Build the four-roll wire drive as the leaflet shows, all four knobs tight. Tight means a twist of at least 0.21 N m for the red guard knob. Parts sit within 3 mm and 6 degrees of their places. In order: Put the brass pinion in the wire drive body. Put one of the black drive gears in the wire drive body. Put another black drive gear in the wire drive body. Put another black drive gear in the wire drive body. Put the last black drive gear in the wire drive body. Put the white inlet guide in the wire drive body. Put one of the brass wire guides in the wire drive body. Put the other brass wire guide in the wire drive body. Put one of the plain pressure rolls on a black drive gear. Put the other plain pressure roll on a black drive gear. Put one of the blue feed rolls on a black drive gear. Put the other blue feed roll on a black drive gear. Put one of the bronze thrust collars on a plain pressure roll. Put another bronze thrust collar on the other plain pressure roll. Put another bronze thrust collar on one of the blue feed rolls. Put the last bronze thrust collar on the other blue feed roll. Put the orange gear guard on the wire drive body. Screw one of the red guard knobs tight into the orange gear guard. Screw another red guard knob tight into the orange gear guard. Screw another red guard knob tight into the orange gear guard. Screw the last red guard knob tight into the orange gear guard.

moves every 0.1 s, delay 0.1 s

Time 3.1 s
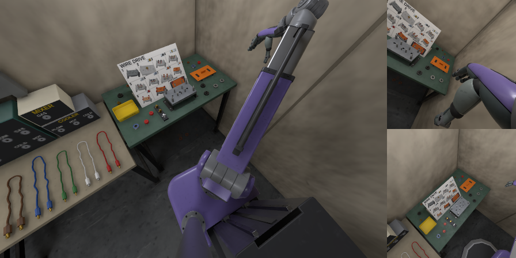C559 R578588416500600500453500589093t515490622i521603619m504605623r487605619l472601598e583550374

hold
R500497500
R500491500e500491500
R500482499e500483500
R499474499e500475500
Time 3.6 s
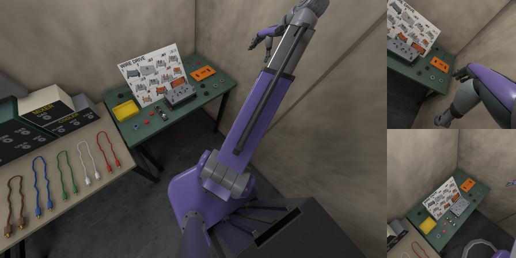C559 R578587416500600500453500589093t515490622i521603619m504605623r487605619l472601598e583550374

R499472499e500473500
R500473500e500473500
R500474500e500475501
R500477500e500477500
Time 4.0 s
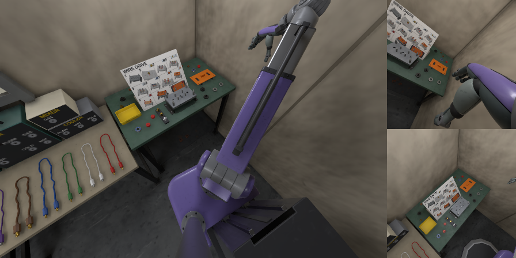C559 R578586416500600500453500589093t515490622i521603619m504605623r487605619l472601598e583550374

R499478500e500478500
R500482500e500481499
R500488499e499487499
hold
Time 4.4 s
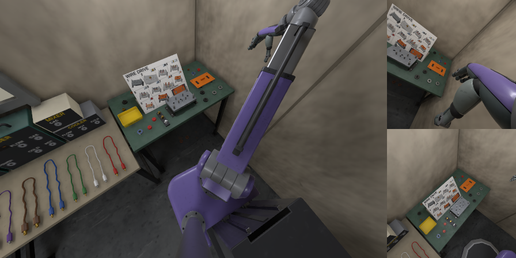C559 R578587416500600500453500589093t515490622i521603619m504605623r487605619l472601598e583550374

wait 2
R499499500
hold
B502500500
B510502500
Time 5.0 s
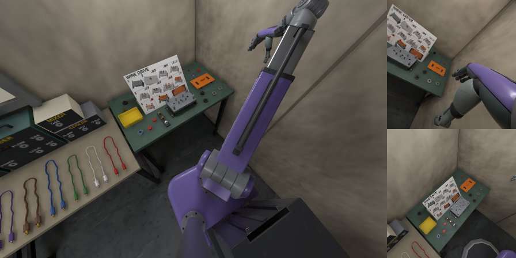C559 R578588416500600500453500589093t515490622i521603619m504605623r487605619l472601598e583550374

B523505500
B537508499
B548510499
B552511499
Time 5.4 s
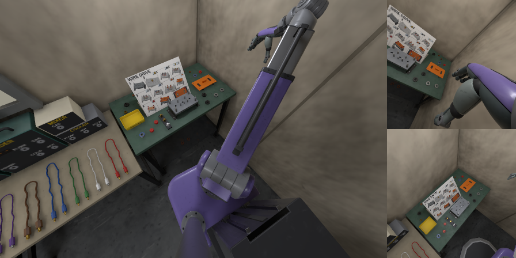C559 R578588416500600500453500589093t515490622i521603619m504605623r487605619l472601598e581550377

B552511499
B547510500
B538508500
B524505500
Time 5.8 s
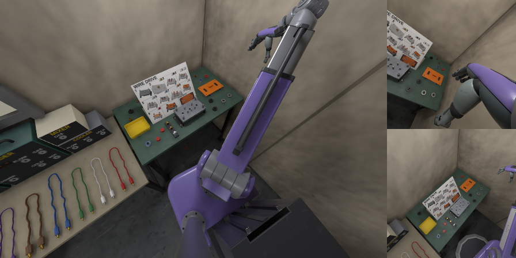C559 R578588416500600500453500589093t515490622i521603619m504605623r487605619l472601598e583550375

hold
hold
hold
hold
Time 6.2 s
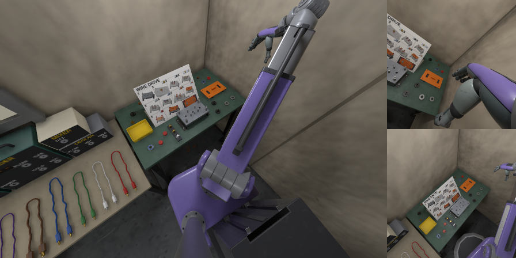C559 R578588416500600500453500589093t515490622i521603619m504605623r487605619l472601598e583550374

R499500500
Rm500498500
R500499499i498500500m500480500r500490503l500497501
Ri496500500m500457492r500466500l501481506
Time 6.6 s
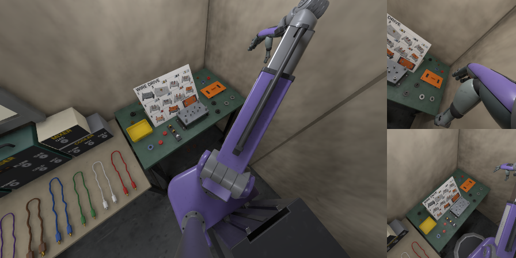C559 R578588416500600500453500589093t515490622i521603619m504603623r487605620l472601598e583550374

Ri495500500m502442473r502439482l505454501
Rm502456468r504441460l509440479
Rm502478478r505466464l509454468
Rr503489480l506479476
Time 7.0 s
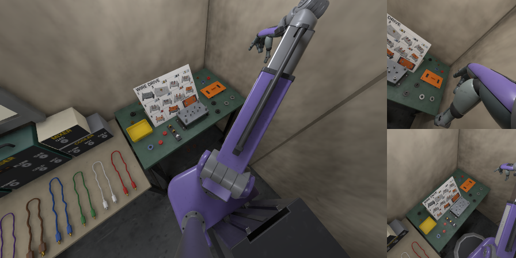C559 R578588416500600500453500589068t515490622i516603619m506542596r491537595l477544592e583550374

Rm500496493r500497494
Rt500501500r500498493l501498494
R492502500t500504500i500496501l501499495
R481507500t500508500i499493502
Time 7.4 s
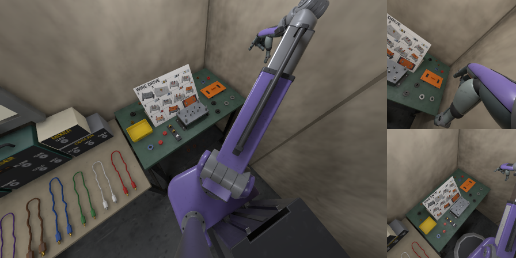C559 R578588416500600500454500589063t515492622i516602619m506536587r491532579l481532572e583550374

R464513501t500510500i499491502
R448519502t500510500i500493502
R438523502500499500500t500510495i500493500
R433525502t500511488i500492494
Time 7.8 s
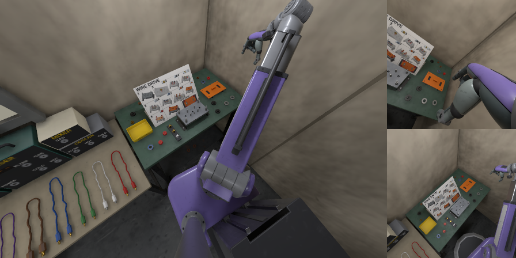C559 R563594416500600500453500589047t515502622i515593621m506536587r491532578l481533571e567557374

R432525502t500509487i500490488
R432525502t501509490i501490485
R433525501i502490490
R433526501t501505497i501496495
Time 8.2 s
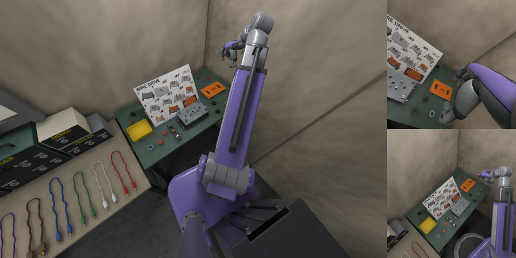C559 R534605417501600499453501588026t516517607i516579607m506536587r491532578l481533571e545566373

R433526501t500504497i500497498
R433527501t500501499
R433527500501501501500t500504499i501493498m501500499r500499498l501500499
R434527500501502501500t500501499i500498500m501500500r500499500l501500500
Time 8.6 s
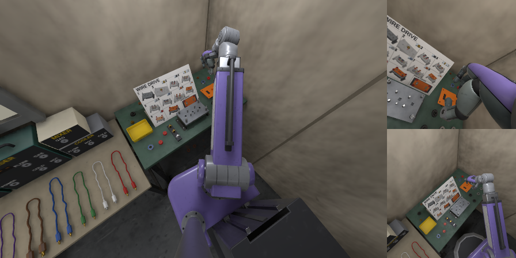C559 R508616418501600500453501588020t516520605i517575605m506536586r491531578l481533570e525575372

R433527498501503501500t500505499i500496499m500500499r500500499l501500499
R434527497500504501500t500499500i500502501m500500501r500500501l500500501
R434528494500506501500t500499500
R434529491500509501500
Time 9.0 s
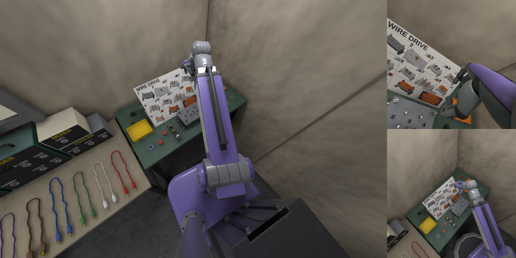C559 R482627416501600499458501591018t516522605i517574605m507536587r492531578l481532571e503584370

R435529486501511501500l501500500
R437529481501512501500
R440529475500513500500
R443529470500514500500
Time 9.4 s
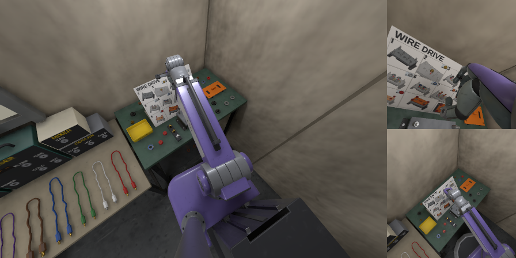C559 R457638410501600500473500596019t516521605i517575605m507536587r492531579l482532570e480593362

R446529465500513501500
R449530460500511501500
R452531457500508501500
R453532456500505500500
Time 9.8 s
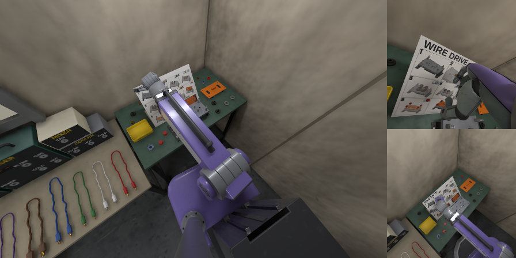C559 R439649397500600500487500599019t516521605i517575605m507536587r492531579l482532570e461603349

R455532458500501500500
R453534461499498501500
R450536469499494501500
R446536481499491501500
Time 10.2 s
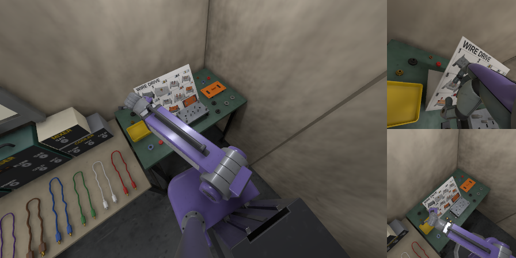C559 R420662381501600501488500599019t516521605i517575605m507536587r492531579l482532570e445614338

R444537497499489501500
R445537511499489501500r500500499
R451534521500490501500
R457530524500491501500
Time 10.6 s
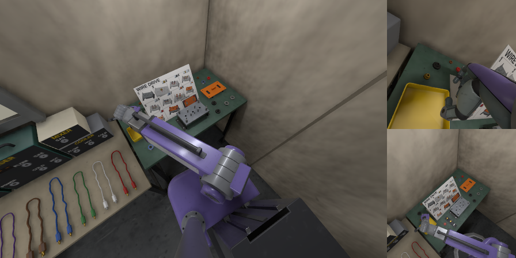C559 R399677380501600500475500597019t516521605i517575605m507536587r492531578l482532570e428626342

R467523522500493501500
R478516518
R489508511500498501500
R496502505
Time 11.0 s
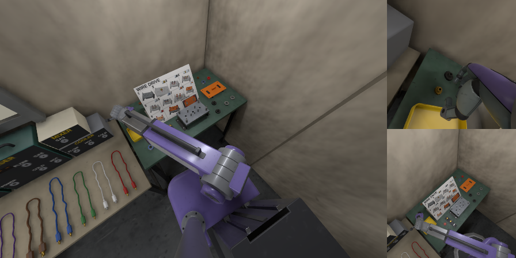C559 R386686388501600500468500595019t516521605i517575605m507536587r492531578l482532570e419632349

hold
hold
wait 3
R502498500
R503498500
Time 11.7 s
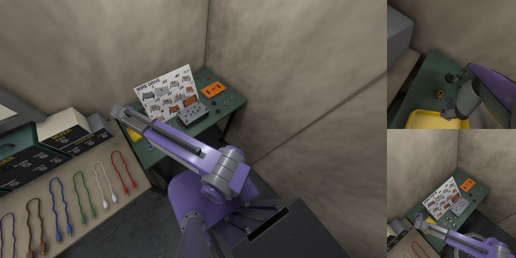C559 R386686388500600500467500594019t516521605i517575605m507536587r492531578l482532570e419632349

hold
hold
hold
R500501500500510500500
R500504500500521500500
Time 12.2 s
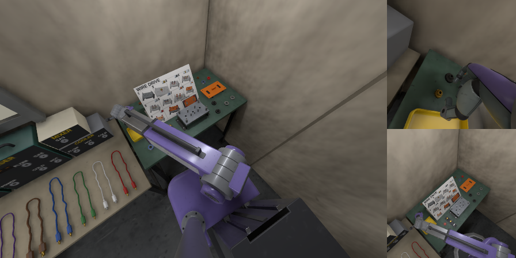C559 R386686388500600500468500595019t516521605i517575605m507536587r492531578l482532570e419632349

R499507501500537500500
R499510501500548500500
R498512501501551500500
R499513501501548499500
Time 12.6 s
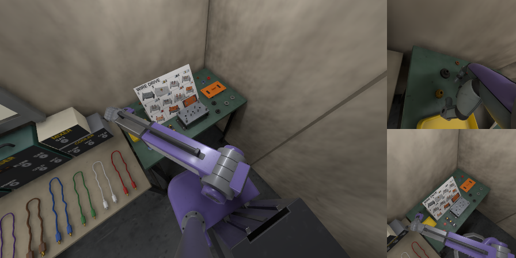C559 R385690388499600500518501598019t516521605i517575605m507536587r492531578l482532570e404636349

R500513500500538499500
R500512500500526499500
R500507500500513499500
hold
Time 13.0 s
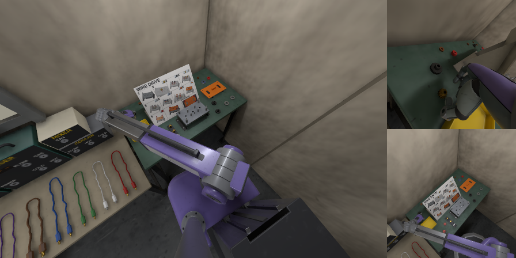C559 R385695388500600501560500580019t516521605i517575605m507536587r492531578l482532570e393640352

hold
hold
R501500500
R501503500499500501500
R501505500
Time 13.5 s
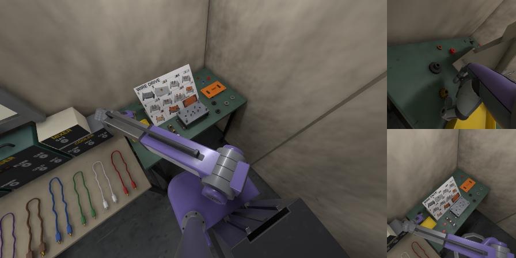C559 R385696389500600500561500579019t516521605i517575605m507536587r492531578l482532570e393641353

R501506500
R501505500
R501505500
R501505500
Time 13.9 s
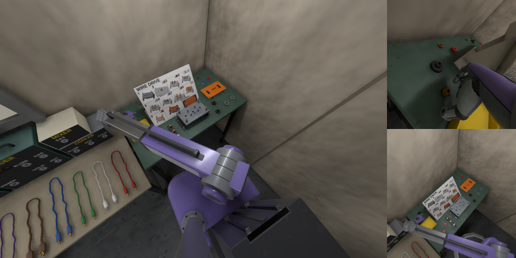C559 R385698389500600500562501579019t516521605i517575605m507536587r492531578l482532570e393643353

R501505500
R501505499
R501505499
R501505499
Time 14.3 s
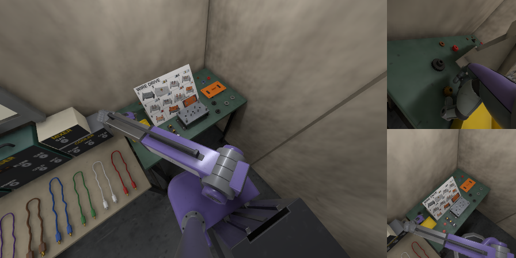C559 R385701389500600500562501579019t516521605i517575605m507536587r492531578l482532570e393645353

R501505500
R501505500
R501506500
R501506500
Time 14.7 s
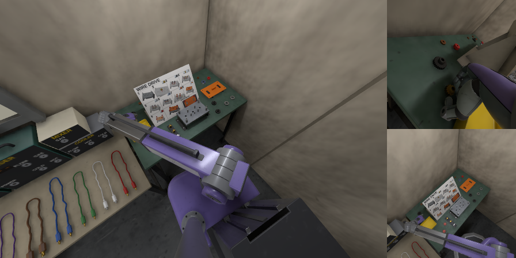C559 R385703389500600500562501579019t516521605i517575605m507536587r492531578l482532570e393647353

R501505500
R501499500
hold
Ri499501501
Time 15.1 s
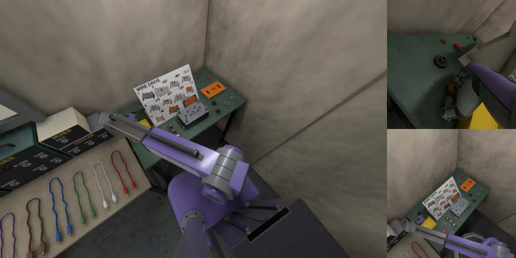C559 R385704389500600500561500579019t516521605i517574605m507536587r492531578l482532570e392648353

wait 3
Rt500501500i500499500
Rt501504499i501495500
hold
Rt501504499i501495500
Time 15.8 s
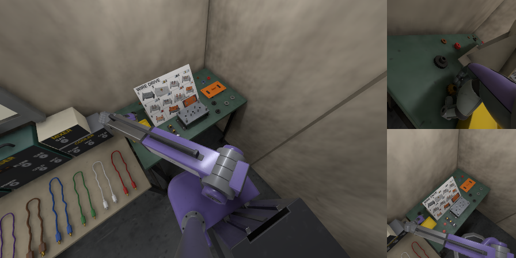C559 R385704389500600500561501579015t517524604i517571605m507536587r492531578l482532570e393648353

Rt500503500i500495500
Rt500503500i500495500
Ri500495500
Rt501503500i501495499
